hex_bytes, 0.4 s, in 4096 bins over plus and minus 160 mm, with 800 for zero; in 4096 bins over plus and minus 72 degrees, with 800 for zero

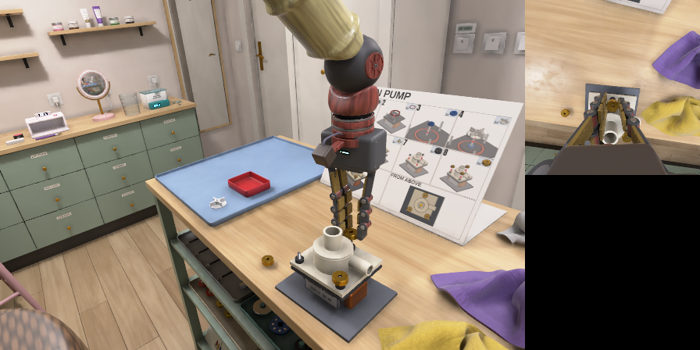R 125 351 510, 1 100 0, 75 0 -67, 22. Camera 466, -4 42 91, 99 11 0

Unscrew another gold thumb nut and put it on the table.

8097FD78D800800800ED1
